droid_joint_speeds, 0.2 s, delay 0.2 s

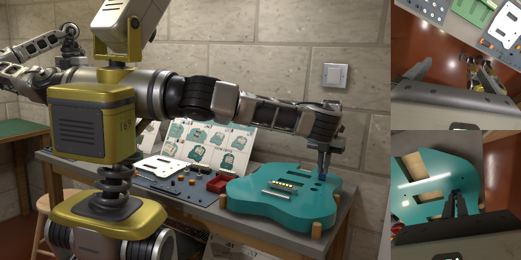R joints 58 67 -58 68 -102 88 12, 456 -519 87, 0 1 -100, -25 -97 -1, 7. L joints 128 84 -97 118 -70 115 -141, 305 370 322, 0 0 -100, 0 -100 0, 110. Torso joints 472. Base. Camera -687 -487 503, 90 34 -26, 36 -93 1

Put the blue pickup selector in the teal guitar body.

[-0.02, 0.00, 0.00, -0.01, 0.00, -0.02, -0.01, 1.00, 0.00, 0.00, 0.00, 0.00, 0.00, 0.00, 0.00, 0.00, 0.000, 0.000, 0.000, 0.00]
